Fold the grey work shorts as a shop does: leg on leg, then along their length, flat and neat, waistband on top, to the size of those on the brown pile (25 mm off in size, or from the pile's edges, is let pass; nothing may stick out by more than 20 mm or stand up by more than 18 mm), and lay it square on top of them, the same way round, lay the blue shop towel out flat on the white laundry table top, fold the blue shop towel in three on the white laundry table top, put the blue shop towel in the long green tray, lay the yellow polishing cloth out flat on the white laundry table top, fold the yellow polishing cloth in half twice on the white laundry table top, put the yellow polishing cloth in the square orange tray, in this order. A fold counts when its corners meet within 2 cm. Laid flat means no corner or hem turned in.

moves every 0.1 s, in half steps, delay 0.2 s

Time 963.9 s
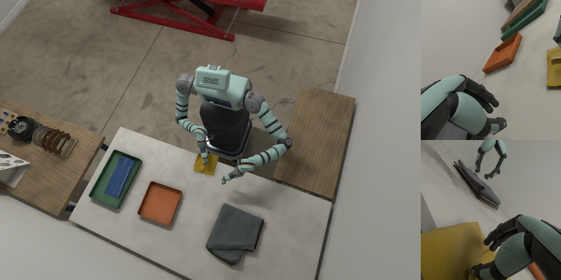C568 R452886362502592462507462408032t513514605i518558605m504558605e407892445 L488869324479597487584525549018t513476604i518446605m503446605e579851374

R482488511496496499500t500502500
R482490511496496499500
R483490513496496499500
R481490515494494500500
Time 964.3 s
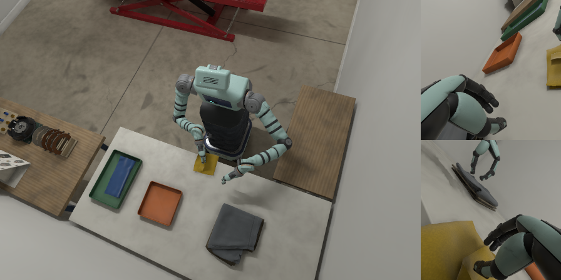C568 R449884364503591459509459409027t513519604i518558605m504558605e402891447 L488869324479597487584525549018t513476604i518446605m503446605e578851374

R482488517494492500500
R478490520496492499500
R476492521493492498500
R476492521493492498500
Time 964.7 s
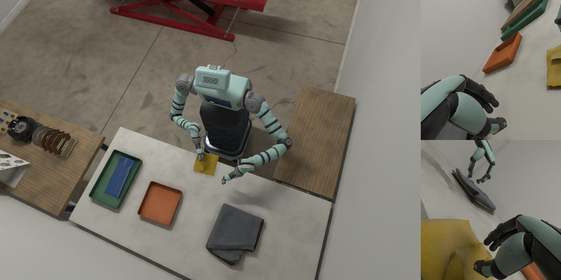C568 R445883367506589456513455412026t513520605i518558605m504558605e396890451 L488869324479597487584525549018t513476604i518446605m503446605e579851374

R476494525496492499500
R474492527494492500500
R477492523496494499500
R483494515498496499500e471484516
